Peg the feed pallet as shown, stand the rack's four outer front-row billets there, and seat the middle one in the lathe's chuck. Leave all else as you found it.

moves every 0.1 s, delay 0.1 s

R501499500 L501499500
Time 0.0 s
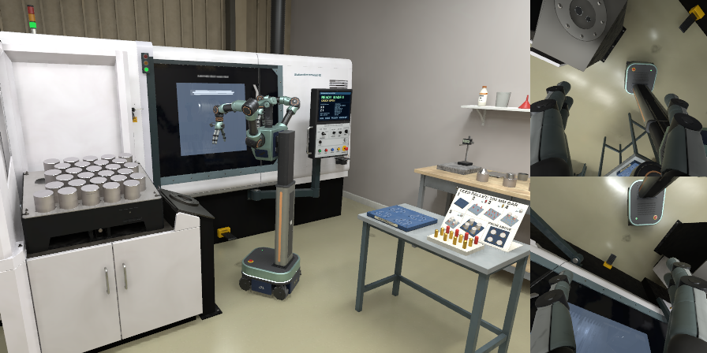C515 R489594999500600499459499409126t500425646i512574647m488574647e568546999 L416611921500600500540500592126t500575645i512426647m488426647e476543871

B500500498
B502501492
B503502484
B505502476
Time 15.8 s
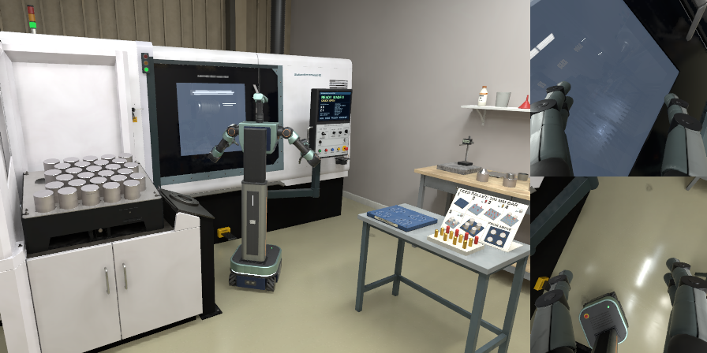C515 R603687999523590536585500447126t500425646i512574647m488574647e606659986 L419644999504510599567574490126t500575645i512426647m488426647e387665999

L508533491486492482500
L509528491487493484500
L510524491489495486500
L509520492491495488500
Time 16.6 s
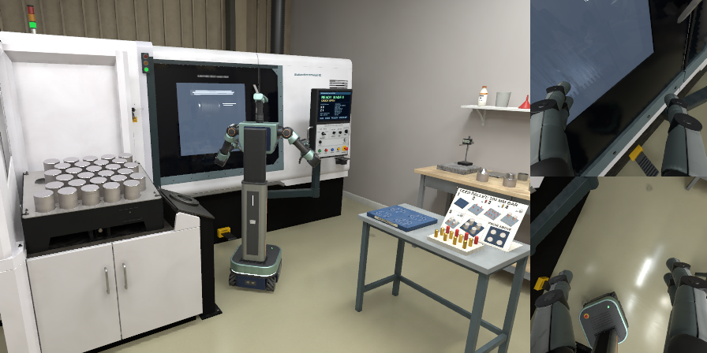C515 R603687999523590536585500447126t500425646i512574647m488574647e606659986 L426667999498541591592536486126t500575645i512426647m488426647e402674999

hold
hold
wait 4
L499498498
hold
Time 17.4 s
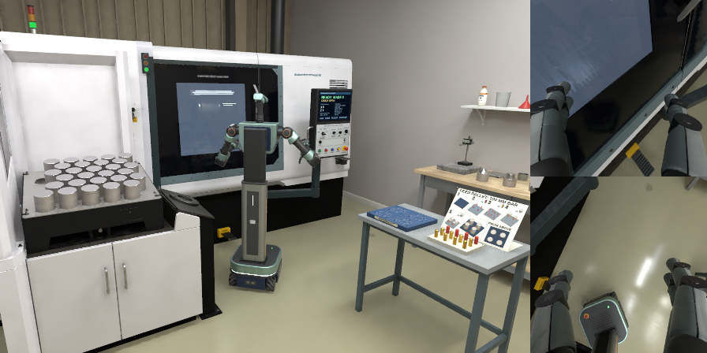C515 R603687999523590536585500447126t500425646i512574647m488574647e606659986 L426668999498542591593534486126t500575645i512426647m488426647e403674999

hold
hold
Rt500507500i500494500m500494500 L509491497502501499500t500493500i500507500m500507500
Rt500512500i500488500m500488500 L519480495504501497500t500488500i500512500m500512500
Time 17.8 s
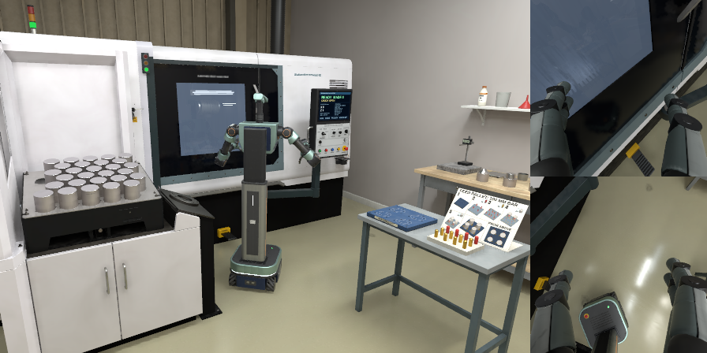C515 R603687999523590536585500447126t500425646i512574647m488574647e606659986 L426668999498542591593534486126t500575645i512426647m488426647e402674999

Rt500511500i500489500m500489500 L530466493505501494500t500489500i500512500m500512500
Rt500509499i500490499m500490499 L537454491507500492500t500491500i500511500m500511500
Rt500507500i500489500m500489500 L539447491508500491500t500493500i500511500m500511500
Rt500506500i500489500m500489500 L535445493508500491500t500494500i500511500m500511500
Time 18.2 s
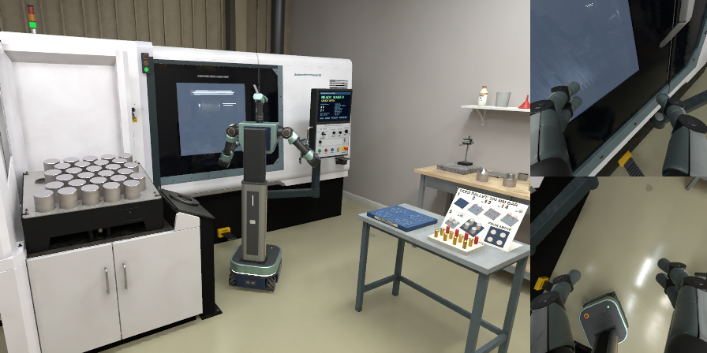C515 R603687999523590536585500447106t500438646i512561647m488561647e606659986 L437655999502536593595528488106t500562646i512440647m488440647e414677999

Rt500506500i500488500m500488500 L528440497509500491500t500494500i500511500m500511500
Rt500506500i500489500m500489500 L521436500509500491500t500494500i500511500m500511500
Rt500507500i500489500m500489500 L516436505508499491500t500493500i500511500m500511500
Rt500508500i500488500m500488500 L514437510508499492500t500492500i500511500m500511500
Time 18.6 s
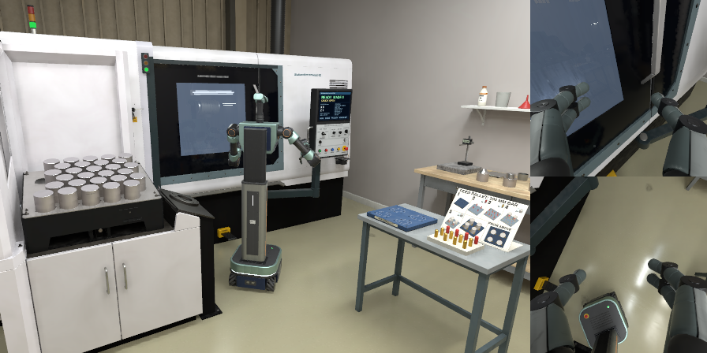C515 R603687999523590536585500447084t500445646i512547647m488547647e606659986 L450631999505524597598517490085t500555646i512453647m488453647e433676999

Rt500509500i500488500m500488500 L516435515508498493500t500491500i500505500m500505500
Rt500509500i500488500m500488500 L518437518507498494500t500491500i500505500m500505500
Rt500509500i500495500m500495500 L522438520507498495500t500491500
Rt500509500i500495500m500495500 L524441521507498495500t500496500i500501500m500501500
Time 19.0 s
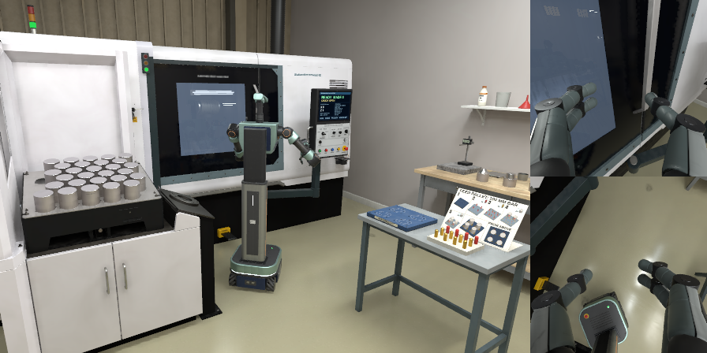C515 R603687999523590536585500447061t500455646i512534647m488534647e606659986 L457605999505513599600507494066t500545646i512462647m488462647e448665999

Rt500512500i500496500m500496500 L528445522507498496500t500493499i500508499m500508499
Rt500505500i500499500m500499500 L531449523506498497500t500497500i500501500m500501500
Rt500509498i500491498m500491498 L533454525505498497500t500492499i500506499m500506499
Rt500504500i500498500m500498500 L532460527504498498500t500499500i500497500m500497500
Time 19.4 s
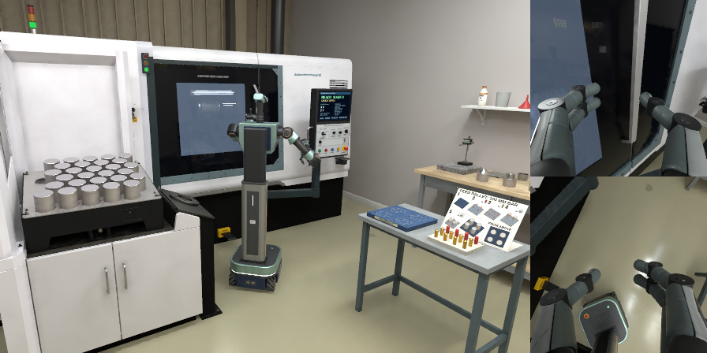C515 R603687999523590536585500447045t500467646i512529647m488529647e606658986 L468582999503504600600502497053t500538646i512467647m488467647e463648999

Rt500508498i500494499m500494499 L526471531503499499500
Rt500516495i500489497m500489497 L516482532502500499500
Rt500500501i500502500m500502500 L506491528
Rt500496502i500505501m500505501 L500496520
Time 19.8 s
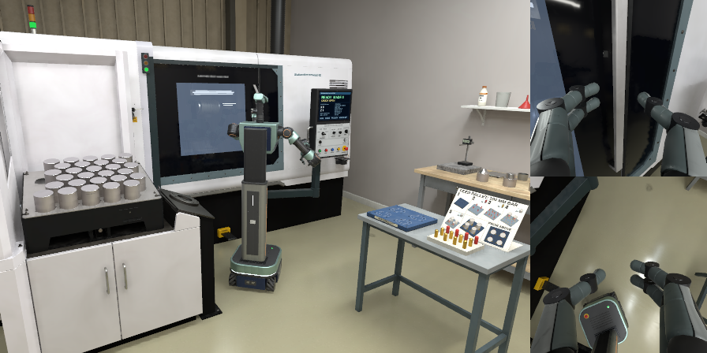C515 R603687999523590536585500447029t500476644i512522646m488522646e606658986 L480570999501501600600500499054t500536646i512465646m488465646e468633999

L497499510
hold
hold
hold
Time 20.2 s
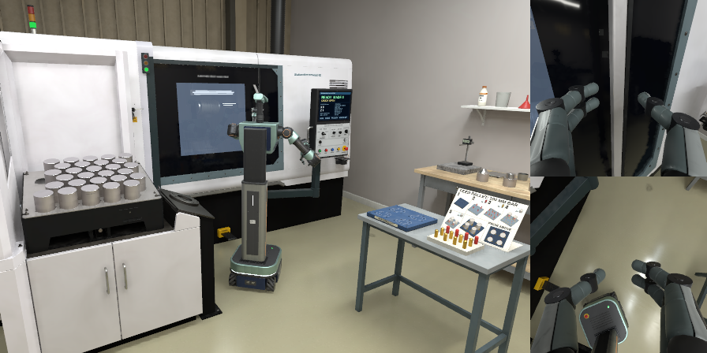C515 R603687999523590536585500447037t500472646i512526646m488526646e606658986 L480569999501500600600500499055t500536646i512464646m488464646e466630999

hold
hold
L497500499
R498498499 L497500499
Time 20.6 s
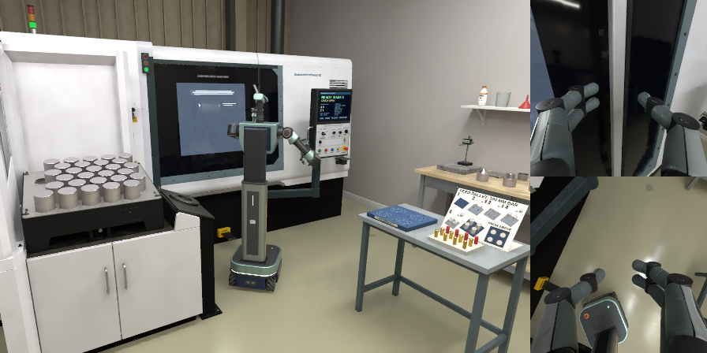C515 R603687999523590536585500447037t500472646i512527646m488527646e606658986 L480569999501500600600500499055t500536646i512464646m488464646e466630999

hold
hold
hold
L498499507
L498498517
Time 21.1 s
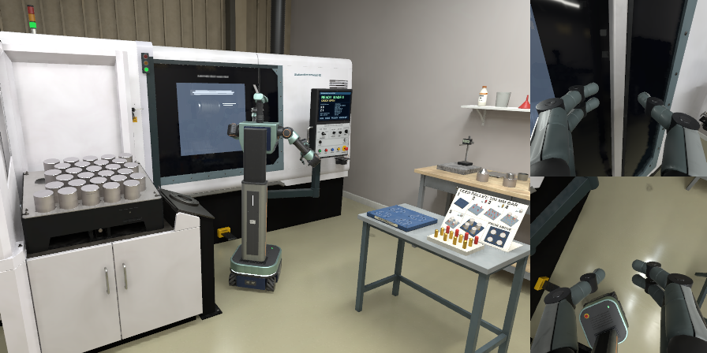C515 R603687999523590536585500447037t500472646i512527646m488527646e606659986 L480569999501500600600500499055t500536646i512464646m488464646e465630999

L497498525
L497499527
L497500527
L499499524
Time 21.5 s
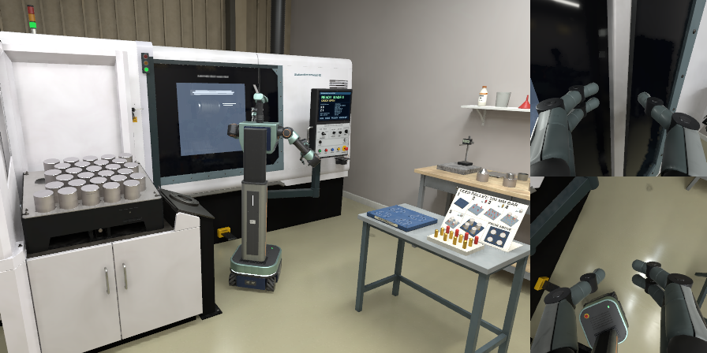C515 R603687999523590536585500447037t500472646i512527646m488527646e606659986 L480569999501500600600500499055t500536646i512464646m488464646e462624999

L499499520
L499498517
L499499514
L498499511
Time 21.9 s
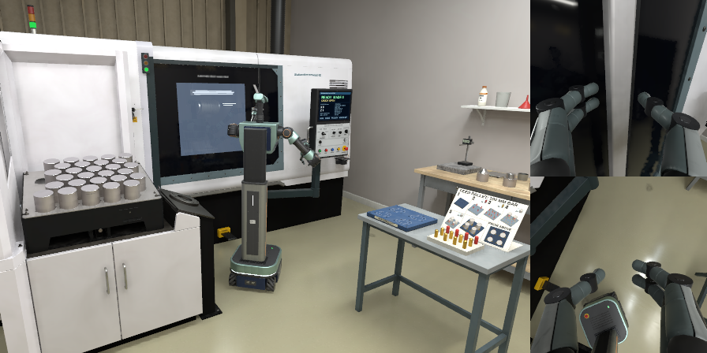C515 R603687999523590536585500447037t500472646i512527646m488527646e606659986 L480569999501500600600500499055t500536646i512464646m488464646e460617999

L498500506
hold
hold
L498498498
L497498498500499500500t500496500i500504500m500504500
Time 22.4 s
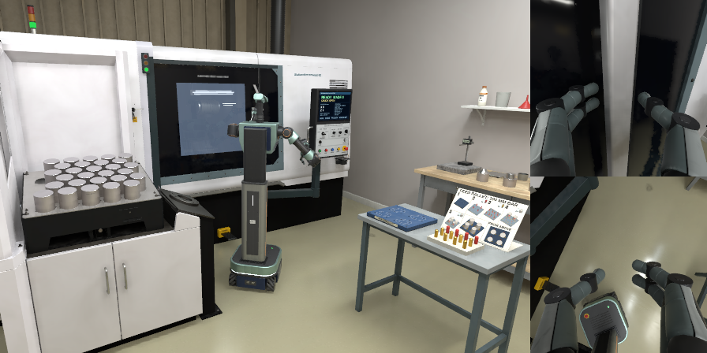C515 R603687999523590536585500447037t500472646i512527646m488527646e606658986 L480569999501500600600500499055t500536646i512464646m488464646e459613999

L492497498500498500500t500495500i500511500m500511500
L488496497500497500500t500495500i500510500m500510500
L485495495500497500500t500495500i500505500m500505500
L486495493500497499500t500495500i500503500m500503500
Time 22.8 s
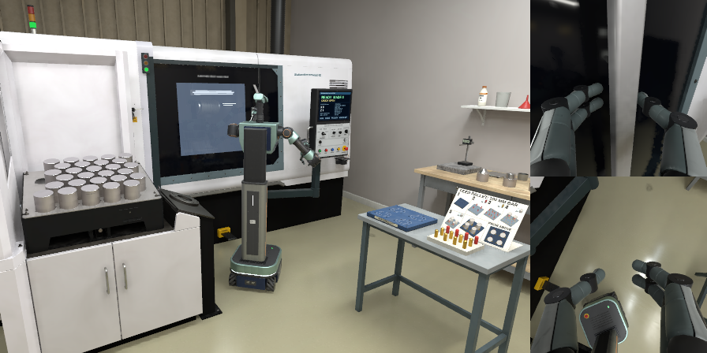C515 R603687999523590536585500447037t500472646i512527646m488527646e606659986 L478568999499500600600500501043t500532646i512472647m488472647e459613999

L486496492499497499500t500499500i500501500m500501500
L486495491499497500500t500493498i500505499m500505499
L483493489500497500500t500484496i500510498m500510498
L479492487500497500500t500474492i500515495m500515495
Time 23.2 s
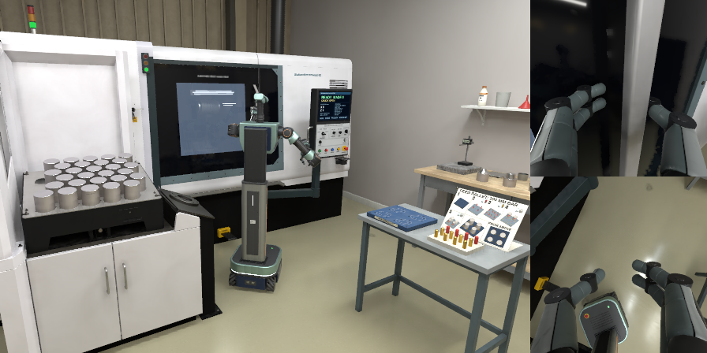C515 R604687999523590536585500447037t500472646i512527646m488527646e606658986 L475568999495502600600500505042t500534646i512475646m488475646e458614999

R496496496 L474490483500497500500t500470490i500515495m500516495
L467488479500497500500t500473491i500509497m500509497
L459485474501496499500t500494500i500487504m500487504
L452482469501495499500t500493500
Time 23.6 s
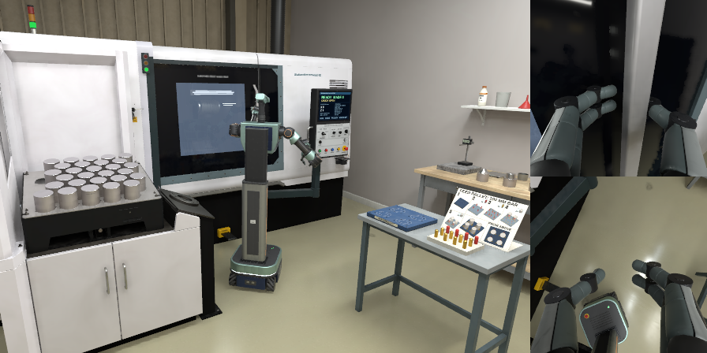C515 R605688999523591536584500446037t500472646i512527646m488527646e606658986 L474568999490503599599500510024t500532645i512490642m488491642e458616999

L446480465501495499500t500488499
L444477464501495499500t500476498
L442474463502494499500t500467496
L440472462502493498500t500462495
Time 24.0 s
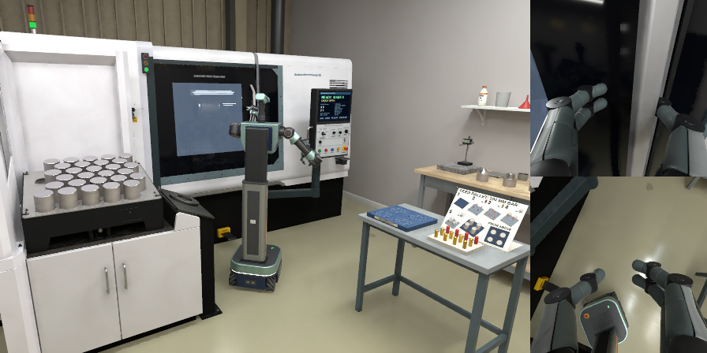C515 R604688999523590536585500447037t500472646i512527646m488527646e606658986 L462567999480505598598501520057t500550647i512475646m488476646e456621999

L437475462502493498500t500459493
L435476462501492498500t500459491
L432477460501490498500t500461490
L431477458501489497500t500463489
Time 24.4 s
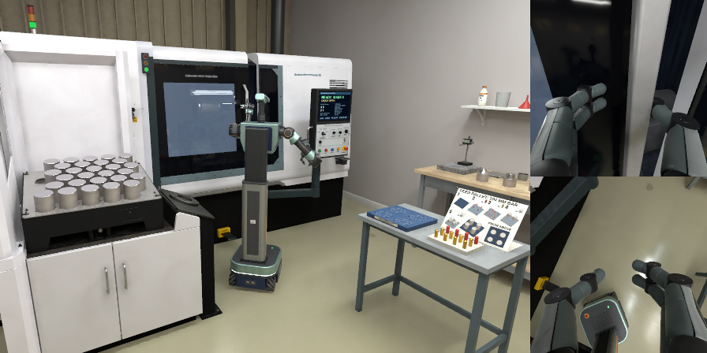C515 R604688999523590536585500447037t500472646i512527646m488527646e606658986 L444561999469505595595502530045t500537647i512475646m488475646e450624999

L431479457501489498500t500466489
L433479456501489498500
L435480455501489498500
L437481453501489498500
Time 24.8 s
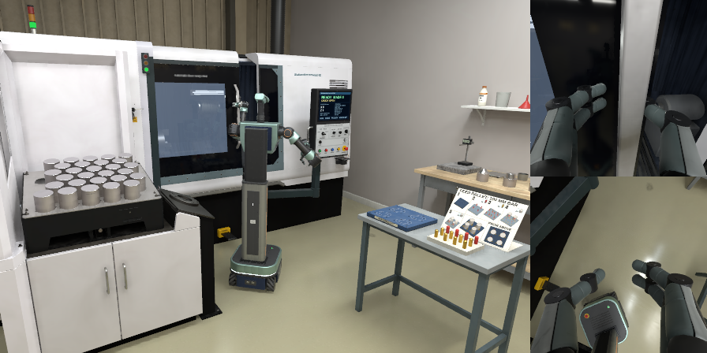C515 R603688999523590536585500447037t500472646i512527646m488527646e606658986 L425557999458506590591501542033t500525645i512475646m488475646e440625999

R498497495500500500500 L440481453501489498500t500480492
L443482454500489498500t500483493
L445482455500490498500t500485494
L446484457500490498500t500487495
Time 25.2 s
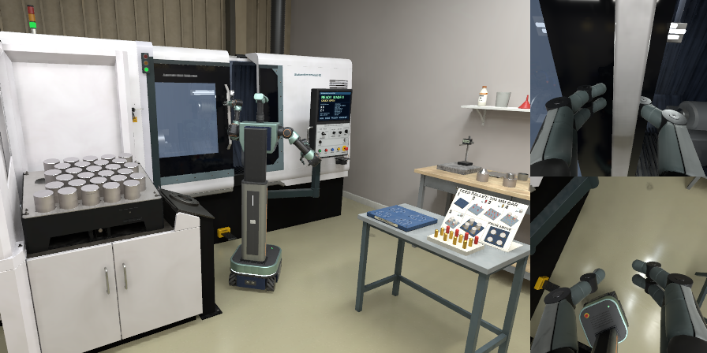C515 R603687999523591536585500447037t500472646i512527646m488527646e607658986 L401553999443508582582501557025t500518643i512475646m488475646e427623999

L445484457500491498500t500489495
L443484456499491497500t500490496
L441485456499491496500t500490497
L439486456499490496500t500489497
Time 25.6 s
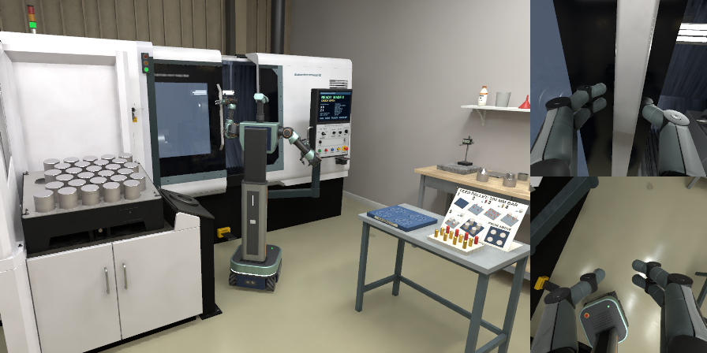C515 R603688999523591536585500447037t500472646i512527646m488527646e607658986 L382550999434512574575501566029t500522644i512475646m488475646e411620999

L438486456499491496500
L436486455498491495500
L436487453498491494500
L439488451498492494500
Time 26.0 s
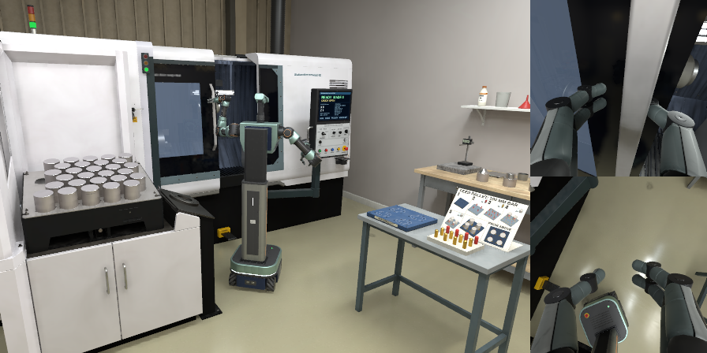C515 R604688999523591536585500447037t500472646i512527646m488527646e607658986 L363548999426518565567501575037t500529646i512475646m488475646e394614999

L440487450498493494500t500480495
L441487450499494494500t500480495
L442487449499494493500t500480495
L444487448499495493500t500480495
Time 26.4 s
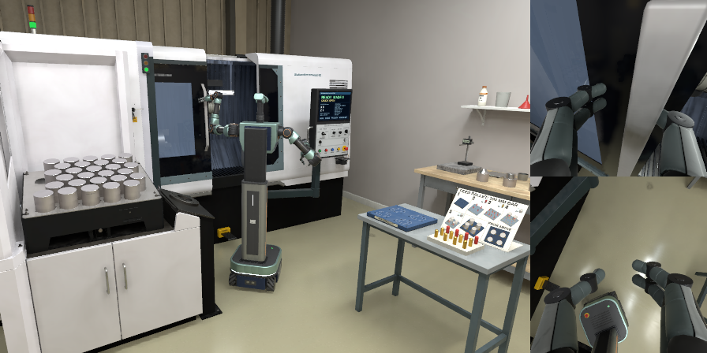C515 R603688999523591535585500447037t500472646i512527646m488527646e607657986 L342546999421527555558502581036t500528645i512475646m488475646e381607999

L445488448500496494500
L446489448500496494500t500483496
L446490448500497494500t500485497
L447490449500498494500t500487497
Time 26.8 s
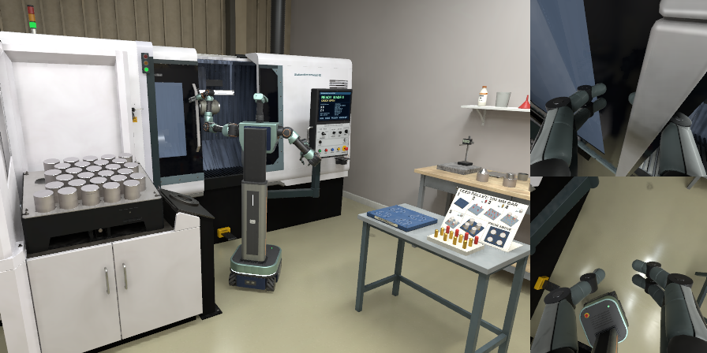C515 R602687999523591535585499447037t500472646i512527646m488527646e607657986 L321545999419535547550502586030t500522644i512475646m488475646e372601999

L447490448501498495500t500489498
L448490447502499495500t500490499
L447492447502499496500t500492499
L446493446503499496500t500492499
